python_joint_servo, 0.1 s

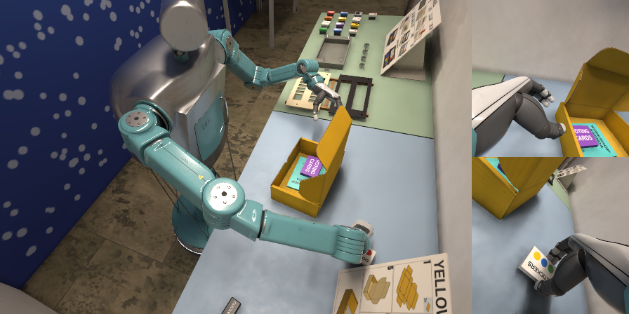R joints 91 25 -92 37 123 -55 -74, 691 -217 814, 13 -5 -99, 34 94 0, 47, tips 15 14 124, 21 74 125, 5 76 125. L joints 20 34 -1 118 68 -61 44, 517 180 915, 5 -85 -52, -100 -6 0, 50, tips 15 -14 124, 21 -79 126, 4 -79 125. Torso joints 227. Base. Camera 577 -598 1590, -33 57 -75, 91 39 -11
right.servo_j([1.580, 0.431, -1.614, 0.638, 2.147, -0.963, -1.297])
right.gripper.move(0.047)
right.move_thumb(0.015, 0.014, 0.124)
right.move_index(0.021, 0.074, 0.125)
right.move_middle(0.005, 0.076, 0.125)
left.servo_j([0.356, 0.597, -0.021, 2.055, 1.183, -1.060, 0.765])
left.gripper.move(0.050)
left.move_thumb(0.015, -0.014, 0.124)
left.move_index(0.021, -0.079, 0.126)
left.move_middle(0.004, -0.079, 0.125)
torso.move(0.227)
base.move(0.000, 0.000, 0.000)

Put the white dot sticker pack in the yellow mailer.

right.servo_j([1.582, 0.430, -1.619, 0.637, 2.154, -0.964, -1.299])
right.gripper.move(0.032)
right.move_thumb(0.016, 0.032, 0.121)
right.move_index(0.021, 0.060, 0.123)
right.move_middle(0.005, 0.070, 0.124)
left.servo_j([0.357, 0.598, -0.020, 2.056, 1.183, -1.060, 0.765])
left.gripper.move(0.049)
left.move_thumb(0.015, -0.015, 0.124)
left.move_index(0.021, -0.079, 0.125)
left.move_middle(0.005, -0.080, 0.125)
